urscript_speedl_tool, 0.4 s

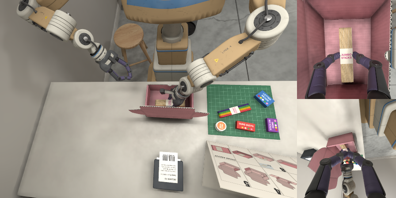R -181 603 332, 51 83 -23, 43 -1 90, 0, tips 0 -4 146, 0 7 147. L -2 738 244, -34 94 3, 7 0 100, 26, tips 0 22 145, 0 -21 146. Base. Camera 1573, -14 93 34, 99 15 0

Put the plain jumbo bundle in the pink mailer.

speedl(in_tool([0.000, 0.000, 0.000, 0.00, 0.00, 0.00]), a=5) # right
rq_move(255) # right
set_thumb([0.000, 0.000, 0.000]) # right
set_index([0.000, 0.000, 0.000]) # right
speedl(in_tool([-0.003, 0.002, 0.012, 0.00, 0.00, 0.00]), a=5) # left
rq_move(231) # left
set_thumb([0.000, 0.000, 0.000]) # left
set_index([0.000, 0.000, 0.000]) # left
set_base([0.000, 0.000, 0.000])
